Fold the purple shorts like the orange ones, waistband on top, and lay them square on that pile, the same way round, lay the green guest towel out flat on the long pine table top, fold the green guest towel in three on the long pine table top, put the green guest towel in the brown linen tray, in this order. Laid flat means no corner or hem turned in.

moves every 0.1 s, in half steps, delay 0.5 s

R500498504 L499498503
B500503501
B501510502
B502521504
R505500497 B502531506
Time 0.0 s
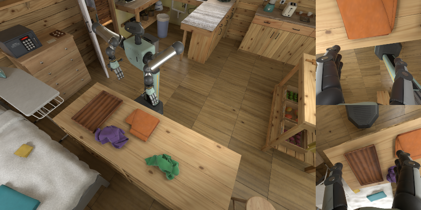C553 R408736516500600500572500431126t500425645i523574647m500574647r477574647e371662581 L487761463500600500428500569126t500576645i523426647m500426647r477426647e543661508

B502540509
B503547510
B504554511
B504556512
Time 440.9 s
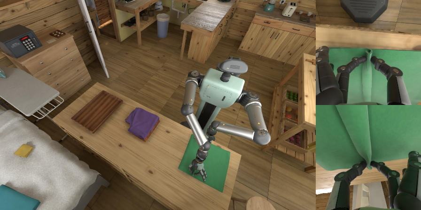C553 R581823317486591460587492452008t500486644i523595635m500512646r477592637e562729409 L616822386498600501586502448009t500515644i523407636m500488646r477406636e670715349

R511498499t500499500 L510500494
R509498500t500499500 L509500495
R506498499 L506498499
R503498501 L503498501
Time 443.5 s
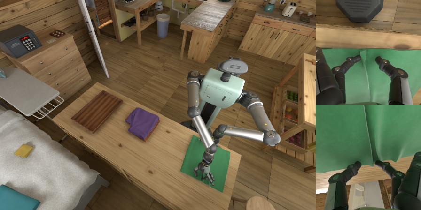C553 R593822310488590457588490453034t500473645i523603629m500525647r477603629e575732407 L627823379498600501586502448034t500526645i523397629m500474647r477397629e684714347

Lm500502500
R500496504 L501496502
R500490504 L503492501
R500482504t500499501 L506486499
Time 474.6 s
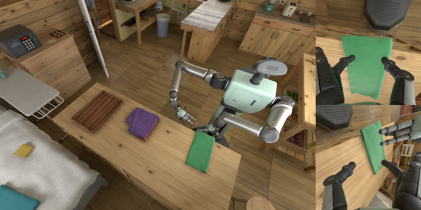C553 R574795419555567451551426456066t500458645i523603629m500541647r477602629e558711519 L626807397490599504589511455066t500543645i523398629m500459646r477399630e673700343

R531532510494504494500e490494487 L541510491511494528500
R529532507493504495500 L537510493511492528500
R525532504492502493500e477496471 L536510494512492530500
R524534503494502494500 L531516494512494530500
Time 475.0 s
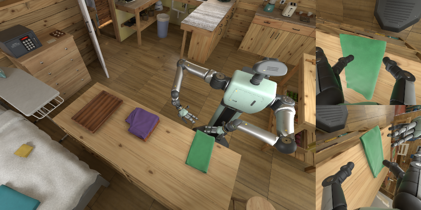C553 R581800423558562446545421458071t500455645i523603629m500543647r477602629e561712523 L636807394469594512586533462071t500545645i523398629m500456646r477399630e695705329

R526534502495502496500e475506463 L526520493510496531500e648578539
R526536497496502497500 L524530494509496532500
R528542496496502497500 L524540494509496532500
R527544492495502496500 L520548496509496532500e572554552
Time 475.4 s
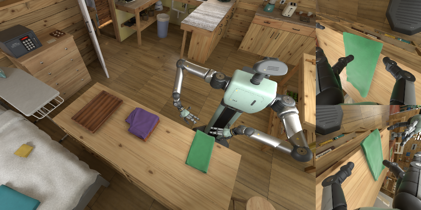C553 R587807425559556442540417461071t500455645i523603629m500543647r477602629e560711521 L644809392449584518579554471071t500546645i523398629m500456646r477399630e723718322

R526546490 L517554497509496532500e557558553
R522536490496502497500e485532460 L512548498507498528500
R518528492 L511538499504498520500
R510514497 L505518502502498512500
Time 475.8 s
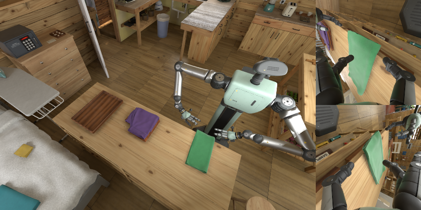C553 R592815425561551439536414464071t500455645i523603629m500543647r477602629e554712513 L649813391431569521566572479072t500546645i523398629m500456646r477399630e754734329

R504504500500500500500 L502506503
hold
hold
hold
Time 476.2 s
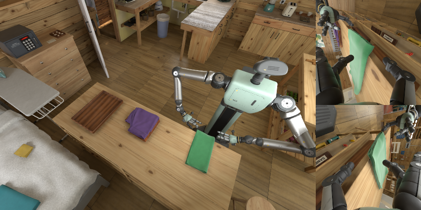C553 R597824423562548437533412466071t500455645i523603629m500543647r477602629e549718502 L653824390418552523550586486072t500546645i523398629m500456646r477399630e766745339

hold
R500498500
hold
R500498500
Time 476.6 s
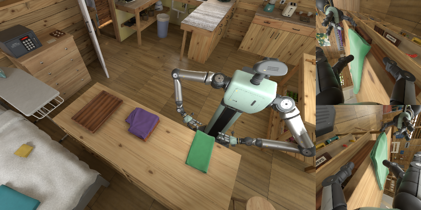C553 R598826422562547437533412466071t500455645i523603629m500543647r477602629e548720500 L653827390415547523545588487072t500546645i523398629m500456646r477399630e767748340

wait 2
R509500495 L493498504
R517500489e501510497 L486498508
R523500483 L478500510
R527500478 L471502514
R529498475 L469502515
R531498474 L468502513
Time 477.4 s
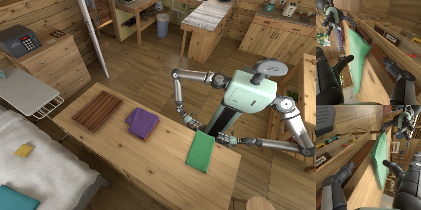C553 R598826422561547437533412466071t500455645i523603629m500543647r477602629e548720500 L653826390415547523545588487072t500546645i523398629m500456646r477399630e767748340

R532498475 L470504512
R529498477 L471504514
R523500483 L476502514
R518500488 L484502509500500500500
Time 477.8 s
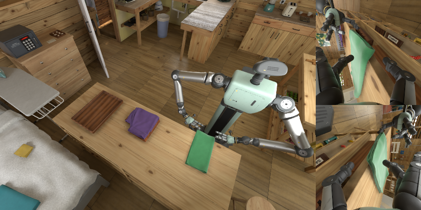C553 R603827418562547437533412466071t500455645i523603629m500543647r477602629e548722499 L647827392415547523545588487072t500546645i523398629m500456646r477399630e763751340

L493500504
R506498499
hold
hold
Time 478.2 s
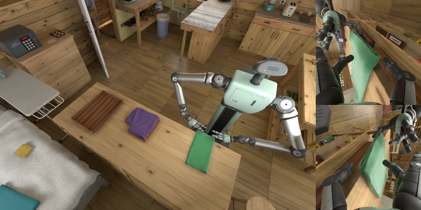C553 R609827412562547437533412466071t500455645i523603629m500543647r477602629e547725495 L640828395415547523545588487072t500546645i523398629m500456646r477399630e756755340

Rt500501500m500498500 Lt500498500m500502500
Rt500505500m500495500 Lt500495500m500505500
hold
Rm500495500 Lt500495500m500505500
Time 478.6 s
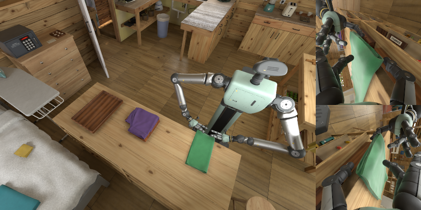C553 R610827411561547437533412466071t500455645i523603629m500543647r477602629e547727493 L639828396415547523545588487072t500546645i523398629m500456646r477399630e754757340

Rt500505500m500495500 Lt500495500m500505500
Rt500505500m500495500 Lt500495500m500505500
Rt500505500m500495500 Lt500495500m500505500
Rt500505500m500495500 Lt500495500m500505500
Rt500505500m500495500 Lt500495500m500505500
Rt500505500m500495500 Lt500495500m500505500
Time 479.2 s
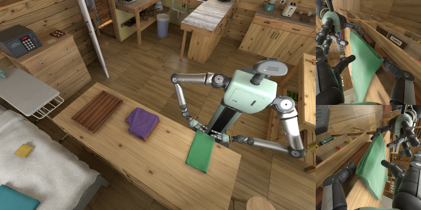C553 R610827411561547437533412466063t500459645i523603629m500539647r477602629e547727493 L639828396415547523545588487063t500542645i523398629m500461646r477399630e754757340

Rt500505500m500494500 Lt500495500m500505500
Rt500506500m500494500 Lt500495500m500505500
Rt500506500m500494500 Lt500495500m500505500
Rt500506500m500494500 Lt500495500m500505500
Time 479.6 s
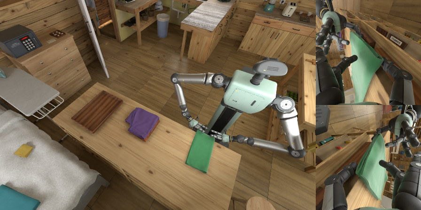C553 R610827411561547437533412466053t500463645i523603629m500534647r477602629e547727493 L639828396415547523545588487053t500537645i523398629m500466646r477399630e754757340

Rt500506500m500494500 Lt500495500m500505500
Rt500506500m500494500 Lt500495500m500505500
Rt500506500m500494500 Lt500495500m500505500
Rt500506500m500494500 Lt500495500m500505500
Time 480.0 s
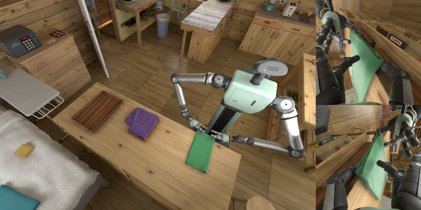C553 R610827411561547437533412466041t500468645i523603629m500527647r477602629e547727493 L639828396415547523545588487042t500532645i523398629m500472647r477399630e754757340

Rt500506500m500494500 Lt500495500m500505500
Rt500506500m500494500 Lt500495500m500505500
Rt500506500m500494500 Lt500495500m500505500
Rt500506499m500493499 Lt500495500m500505500
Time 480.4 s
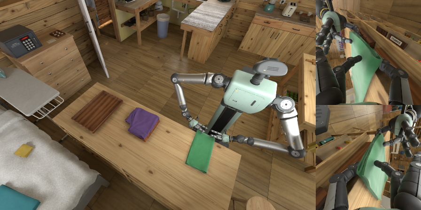C553 R610827411561547437533412466028t500475645i523603629m500521647r477602629e547727493 L639828396415547523545588487031t500526645i523398629m500477646r477399630e754757340

Rt500506500m500493499 Lt500495500m500505500
Rt500506500m500492499 Lt500495500m500506500
R501498502t500506500m500492499 Lt500495500m500507499
Rt500507499m500496498 Lt500495500m500507499
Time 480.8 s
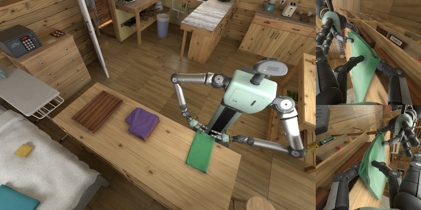C553 R610827411561547437533412466016t500481645i523603629m500515647r477602629e547727493 L639828396415547523545588487021t500521645i523398629m500482647r477399630e754757340

Rt500505498m500491496 Lt500494500m500508499
Rt500513494i500498502m500477489r500497503 Lt500494500m500503499
Rt500520490i500495504m500465481r500494505 Lt500493499
Rt500523487i500492506m500461476r500494505 Lt500492499
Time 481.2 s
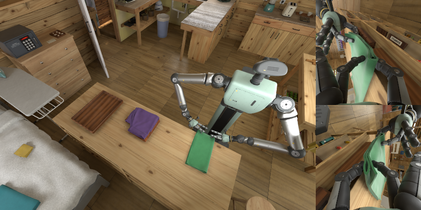C553 R610827411561547437533412466009t500486646i523603629m500513648r477602629e547727493 L639828396415547523545588487014t500517645i523398629m500485648r477399630e754757340

Ri500493506m500462477r500494505 Lt500492499
Ri500494505r500494505 L501500502t500493499
Rt500522488i500493505r500493505 Lt500496498m500508497e492494498
Rr500493505e504502503 Lt500488494i500502501m500522491r500501500
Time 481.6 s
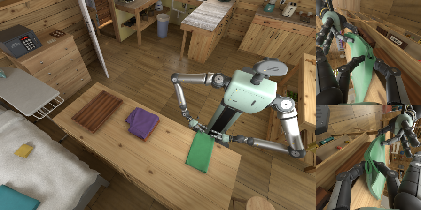C553 R610827411561547437533412466006t500489645i523602630m500512648r477601630e547727493 L639828396415547523545588487010t500513646i523398629m500485649r477399630e754757340

Rr500493504 Lt500481489i500505504m500534483r500504503
Ri500496503r500493504 Lt500477486i500508506m500539477r500507505
Ri500495503 Li500507505m500538478r500506505
Ri500496502r500494503 Lt500478487i500504503r500504503
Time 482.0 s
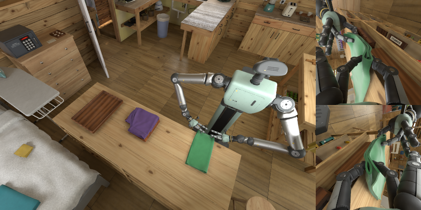C553 R610827411562547437533412466005t500489645i523594636m500512648r477594636e547727493 L639828396415547523545588487008t500509646i523398629m500483649r477399630e754757340

Ri500499500r500495503 Li500501501r500502501
Ri500499500r500495502
Ri500497501 Li500499499r500501501
Ri500496502 Lr500504502
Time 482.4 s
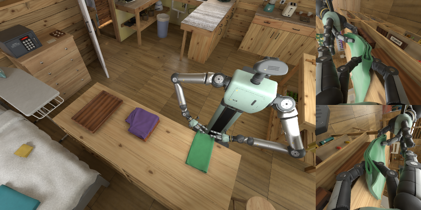C553 R610827411562547437532412466005t500489645i523588640m500512648r477586641e547727494 L638828396415547523545588487004t500507645i523407637m500485648r477407637e753756340

Ri500495502r500498501 Li500501500r500505503
Ri500496502 Li500503502r500503502
Li500505503r500504502
Ri500498501 Li500505503r500503501
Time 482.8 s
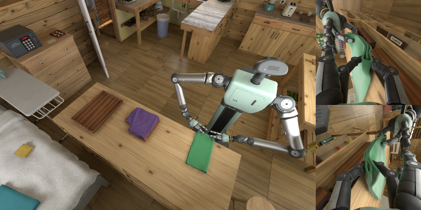C553 R610827411562547437533412466005t500489645i523584642m500512648r477580644e547727494 L638828396415547523545588488004t500507645i523411640m500485648r477411640e753756340

Li500502501r500501501
Li500502501r500502501
hold
Li500502501r500499499
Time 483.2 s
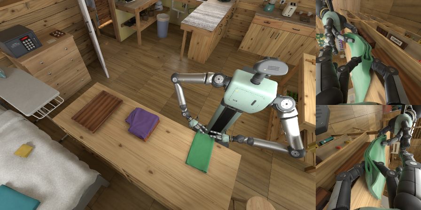C553 R610827411562547437533412466005t500489645i523579644m500512648r477578645e547727494 L638828396415547523545588487004t500507645i523412641m500485648r477414642e753756340

Lr500500499
Lr500501500
Li500501500r500503501
Lr500504502
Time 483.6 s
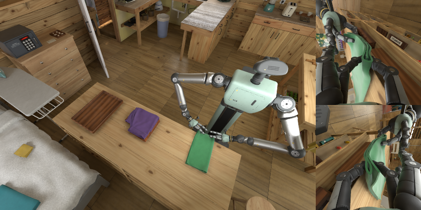C553 R610827411562547437533412466005t500489645i523578645m500512648r477577645e547727494 L638828396415547523545588487004t500507645i523416643m500485648r477417643e753756340

Li500502501
Li500503501
hold
hold
Li500501501
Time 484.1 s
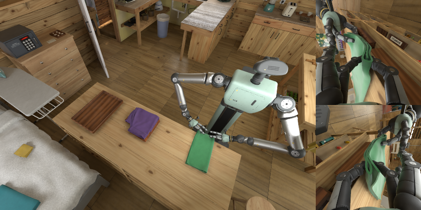C553 R610827411562547437533412466005t500489645i523578645m500512648r477577645e547727494 L638828396415547523545588487004t500507645i523418644m500485648r477419644e753756340

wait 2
Li500501500
Li500500499
hold
Li500500499
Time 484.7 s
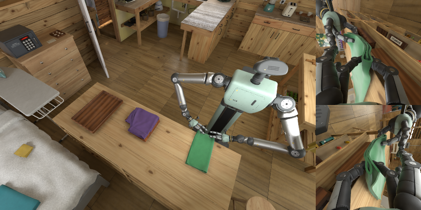C553 R610827411562547437533412466005t500489645i523578645m500512648r477577645e547727494 L638828396415547523545588487004t500507645i523421645m500485648r477422645e753756340

hold
R503496501 L503498501
R503488501e499488498 L503488501i500500501e502490499
R501472502e499474498 L503472501e502472499
R503456501e500460500 L503456501e499458498
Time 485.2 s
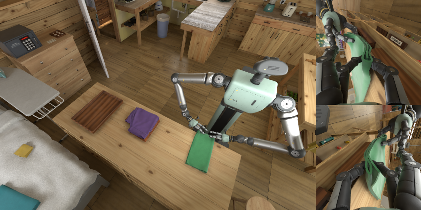C553 R610827411562547437533412466005t500489645i523578645m500512648r477577645e547727494 L638828396415547523545588487004t500507645i523422645m500485648r477422645e753756340

R503446501e500452504 L501446502e501452497
R503446501e500452504 L501446502e503452498
R501450502e500454500 L503450501e502454499
R501456502e499456498 L503456501e499456498
